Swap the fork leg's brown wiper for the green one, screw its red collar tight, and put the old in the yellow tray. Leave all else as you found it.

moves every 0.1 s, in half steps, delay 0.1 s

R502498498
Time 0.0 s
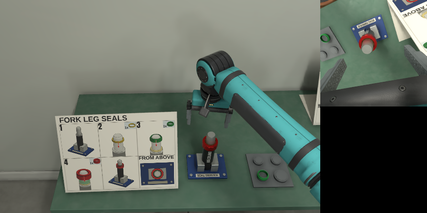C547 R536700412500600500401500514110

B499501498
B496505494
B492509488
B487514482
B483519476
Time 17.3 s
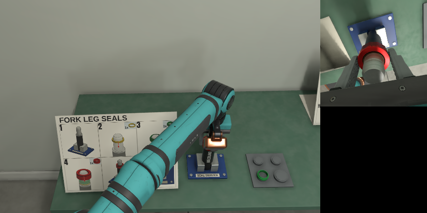C547 R541729413500600500599500515055

R501498496500344500500
R499500496500342500500
R499500497500342500500
R500500497500342500500
R501500497500342500500
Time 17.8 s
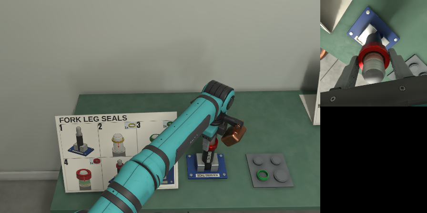C547 R541729413500600500538500592055

R501500497500342500500
R502500498500340500500
R500500498500340500500
R500500498502340500500
R501500498503342499500
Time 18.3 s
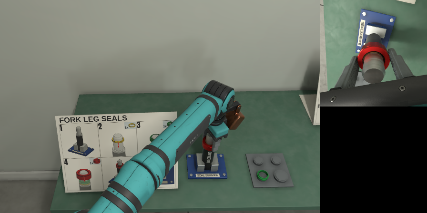C547 R541729413500600499439500579055

R500500500503342500500
R499500498502342499500
R499500498502340499500
R499500498500340500500
R500500498500340500500
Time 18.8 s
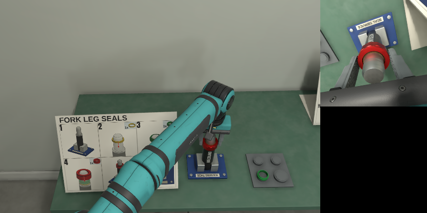C547 R541729413500600500401500487055

R498500500500342500500
R498500499500342500500
R498502499500342500500
R499500499500340500500
R499500498500340500500
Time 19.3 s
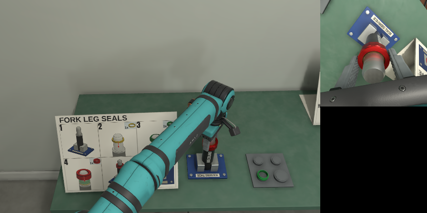C547 R541729413500600500461500408055

R497500499500340500500
R498500498500350500500
R498500498500388500500
R498500498500434500514
R498500499500470500511
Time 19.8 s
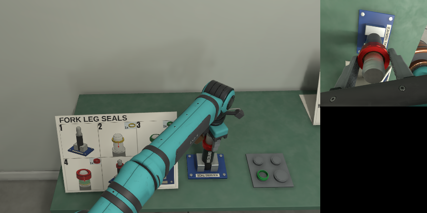C547 R541729413500600500545500411056

hold
R496498498
R497498496500506500500
R497498496500546500500
R499498497500592500500
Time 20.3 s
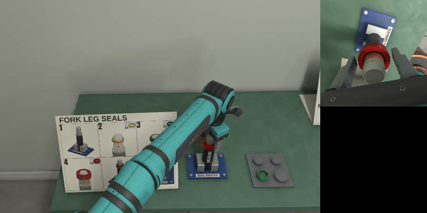C547 R541729413500600500545500410066

R499496497500628500500
R498496499500646500500
R498496498500654500500
R500496498500656500500
R499498496500658500500
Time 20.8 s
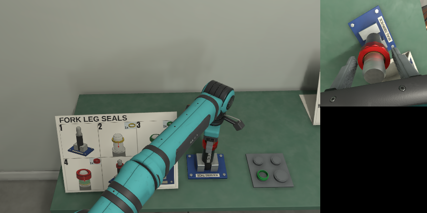C547 R541729413500600500456500410066

R499498498500656500500
R498498497502658499500
R497498497501656498500
R497496496501658498500
R499496498500656500500
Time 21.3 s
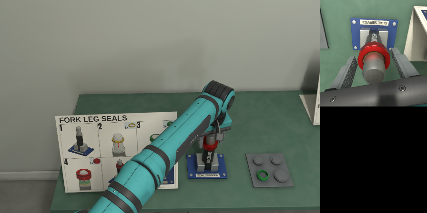C547 R541729413500600500400500493066

R500496498500658500500
R500498498500656500500
R499498498500658500500
R498498497500656500500
R497498497500658500500
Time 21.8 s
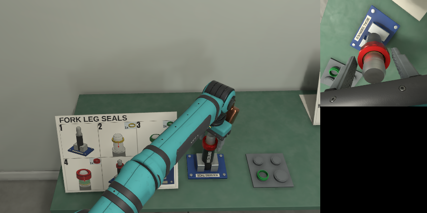C547 R541729413499600500444500583066

R497496498498656499500
R498496499499656497500
R498494500500656498500
R498496498500658500500
R499496496500658500500
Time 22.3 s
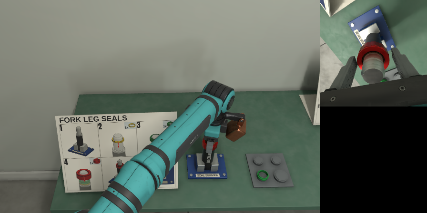C547 R541729413500600500543500590066

R499498498500658500500
R499498498500656500500
R498498499500656500500
R499498497500650500500
R499496498500610500500
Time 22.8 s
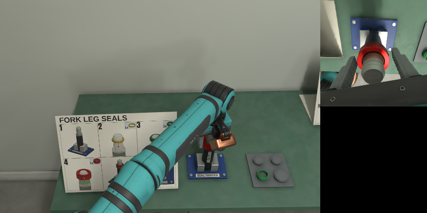C547 R541729413500600500600500508066

R498496498500566500500
hold
R500498498500510500460
R500498498500502500460
R500498498500500500460
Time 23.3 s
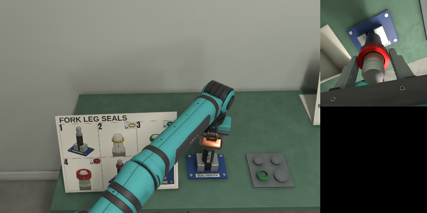C547 R541729413500600500598500480055

R500498498500500500490
R500498498500500500490
R500498498500500500490
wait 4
R500498498500454500500
R500498498500406500500
R500498498500366500500
R500498498500350500500
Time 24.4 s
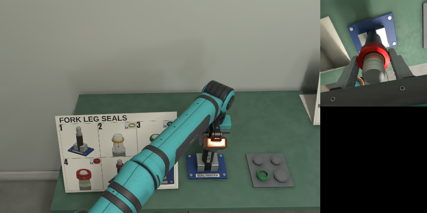C547 R541729413500600500599500515055

R500498498500344500500
R501498498500342500500
R501498498500342500500
R500498497500342500500
R501498497500340500500
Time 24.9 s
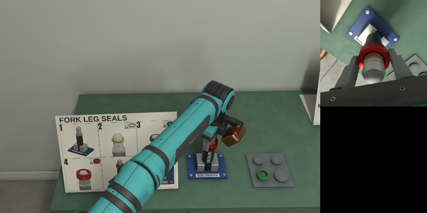C547 R541729413500600500539500592055

R501498497500340500500
R502498498500340500500
R500500498500342500500
R500500498500342500500
R501500498501342498500
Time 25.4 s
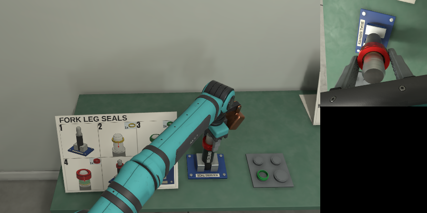C547 R541729413500600500440500580055

R501500498501340498500
R502500499502340499500
R500500500500340500500
R500500500500340500500
R500500500500342500500
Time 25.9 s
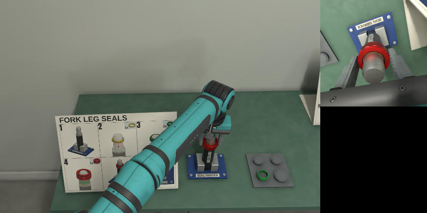C547 R541729413500600500401500488055

R500500500502342500500
R500500500502342501500
R500500500500340500500
R500500500500340500500
R499500498500340500500
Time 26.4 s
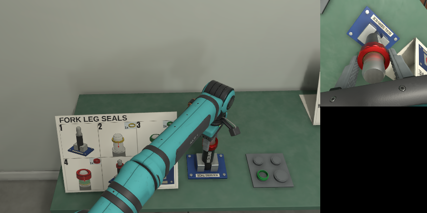C547 R541729413500600500461500408055

R499500498500340500500
R500500498500348500500
R500500498500388500500
R498500498500434500514
R499500497500470500511
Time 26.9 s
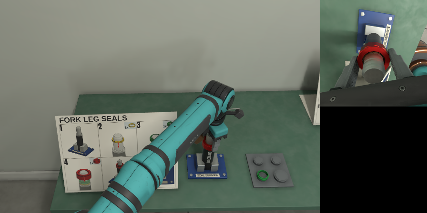C547 R541729413500600500545500411067

hold
hold
R498496499500506500500
R498496499500546500500
R498498499500592500500
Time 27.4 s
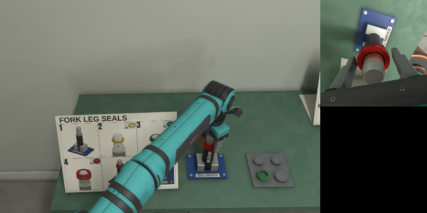C547 R541729413500600500545500411066

R497498496500628500500
R497498497500648500500
R499496496500654500500
R498496498500656500500
R500498498502656500500
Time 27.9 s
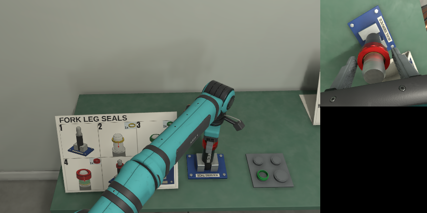C547 R541729413500600500456499410066

R497498499502656499500
R498498497502658499500
R497496497500658500500
R497496496500658500500
R499496498500656500500
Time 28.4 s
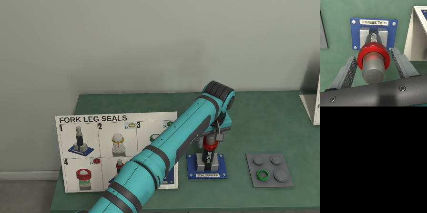C547 R541729413500600500400500504066

R498498498500656500500
R500498498500656498500
R499498498499658498500
R499496498499658498500
R499496499500658500500
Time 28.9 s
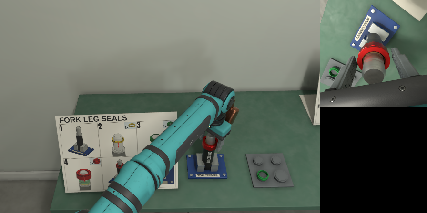C547 R541729413500600500444500583066

R499496497500656500500
R499498497500656500500
R498498498500656500500
R498498498500658500500
R500496498500658500500
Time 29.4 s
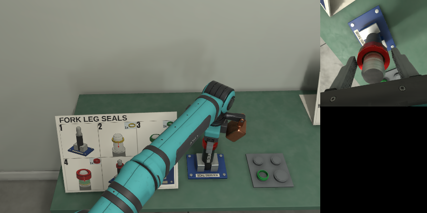C547 R541729413500600500553500585066

R499496498500658500500
R498496497500656500500
R497496497500656500500
R497496496500648500500
R499498498500610500500
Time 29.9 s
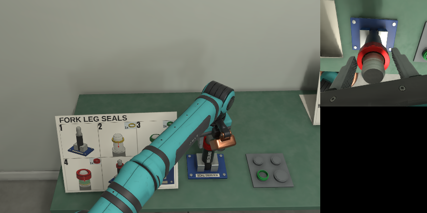C547 R541729413500600500600500508066

R500498498500566500500
hold
R500496498500510500460
R498496498500502500460
R498496498500500500460
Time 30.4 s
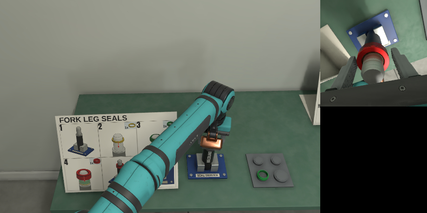C547 R541729413500600500598500480055

R500498498500500500490
R500498498500500500490
R500498498500500500490
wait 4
R500496498500454500500
R500496498500406500500
R500496498500366500500
R500496498500350500500
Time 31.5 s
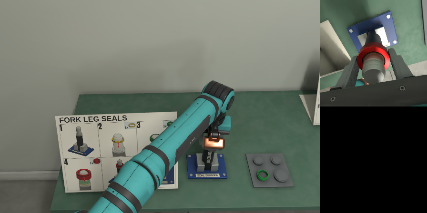C547 R541729413500600500600500505054

R500496498500344500500
R501498498500342500500
R501498498500342500500
R500498497500342500500
R501498497500342500500
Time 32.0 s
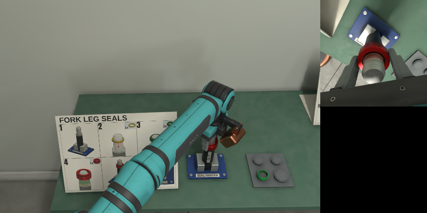C547 R541729413500600500548500588054

R501498497500342500500
R502498498500340500500
R500498498500340500500
R500498498500340500500
R501498498500342500500
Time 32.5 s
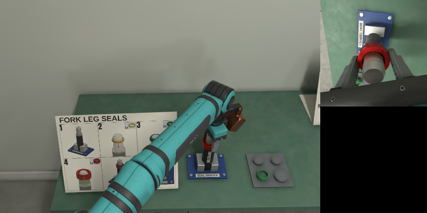C547 R541729413500600500448500585054

R498498499500342500500
R499498498500342500500
R499498498500340500500
R499498498500340500500
R500498498500340500500
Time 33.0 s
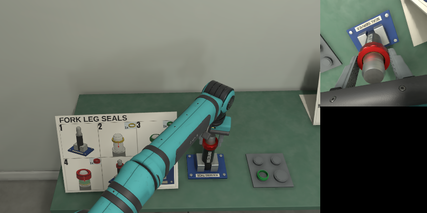C547 R541729413500600500401500487054

R498498498500342500500
R499498497500342500500
R499498497500342500500
R499498499500342500500
R499498498500342500500
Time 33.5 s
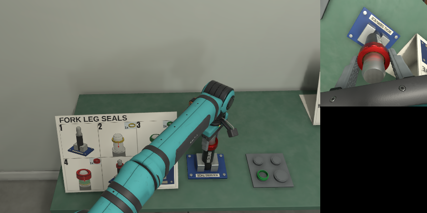C547 R541729413500600500452500412054

R499498498500342500500
R500498498500350500500
R500498498500390500500
R499498498500434500514
R499498497500472500512
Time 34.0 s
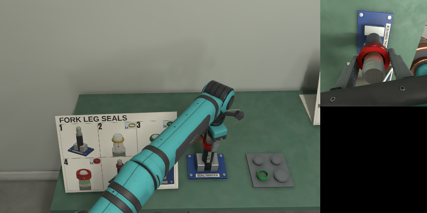C547 R541729413500600500543500410054

hold
hold
R498498499500508500500
R498498499500544500500
R499498497500586500500
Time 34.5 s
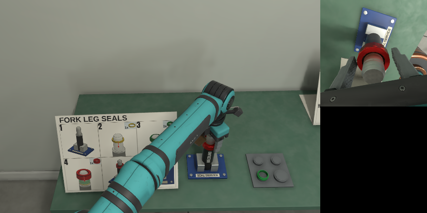C547 R541729413500600500548500412066

R499496497500620500500
R499496496500638500500
R498496498500644500500
R498498498500648500500
R498498498502648500500
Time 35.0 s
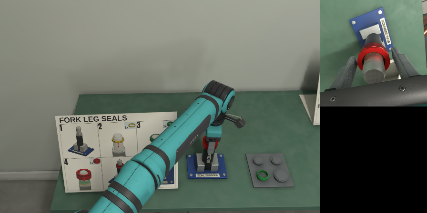C547 R541729413500600500470499404066

R497498499502648499500
R498498497502648499500
R499496499500648500500
R499496497500648500500
R499496497500648500500
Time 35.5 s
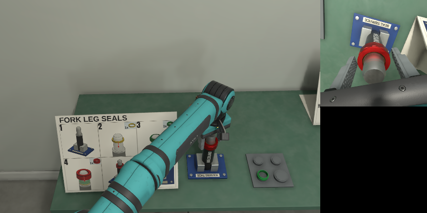C547 R541729413500600500404500472066

R498498498500648500500
R498496498500648500500
R498496498500648498500
R499496498499648498500
R499498498499648498500
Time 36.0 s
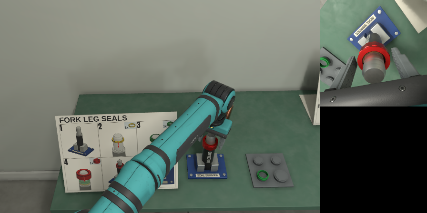C547 R541729413500600500424500565066

R497498497500648500500
R497498498500646500500
R497496497500646500500
R498496498500648500500
R498498498500640500500
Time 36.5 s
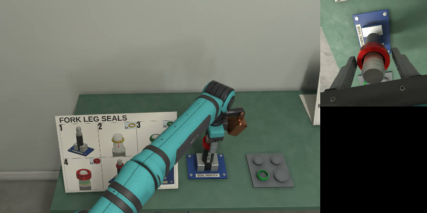C547 R541729413500600500511500599066

R500498498500604500500
R499498498500562500500
hold
R499496498499510498460
R498496497499502498460
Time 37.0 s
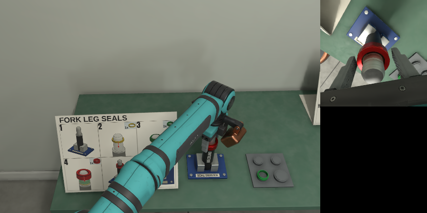C547 R541729413499600500562500578066

R498496497500500500460
R499496498500500500490
R499496498500500500490
R499496498500500500490
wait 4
R499492498500484500500
R499490498500464500500
R497488500500426500500
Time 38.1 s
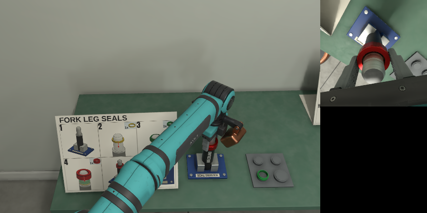C547 R541729413500600500558500582055

R497488500500394500500
R497488499500370500500
R499488498500358500500
R498488498502354500500
R498488498502352500500
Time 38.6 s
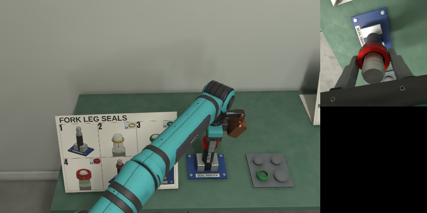C547 R541729413500600500472500596055

R498488498502354500500
R498488499500354500500
R498488499500354500500
R499488499500352500500
R499488498500352500500
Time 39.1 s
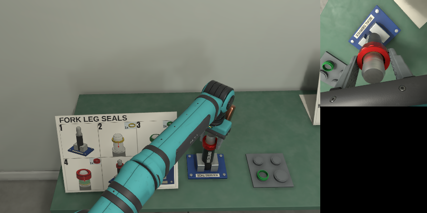C547 R541729413500600500408500540055

R499488498500352500500
R500488498500354500500
R500488498500354500500
R500488498500354500500
R499488497500352500500
